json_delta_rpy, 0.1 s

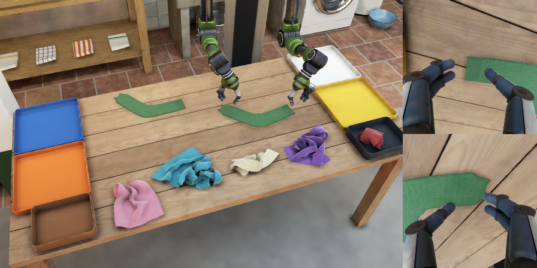R 483 -81 80, 0 0 -100, -44 -90 0, 49, tips 0 -34 145, 12 33 147, -12 33 147. L 492 265 98, 4 3 -100, 55 -84 0, 50, tips 0 34 146, 12 -33 146, -12 -33 147. Base. Camera 1912 -125 1393, -67 -5 -74, -6 100 0

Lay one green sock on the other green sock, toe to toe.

{"right": {"position": {"x": -0.5, "y": 2.5, "z": -2.8}, "grip": 0.40}, "left": {"position": {"x": -2.9, "y": -11.0, "z": -5.5}, "rotation": {"roll": -0.3, "pitch": 0.4, "yaw": -0.3}}}
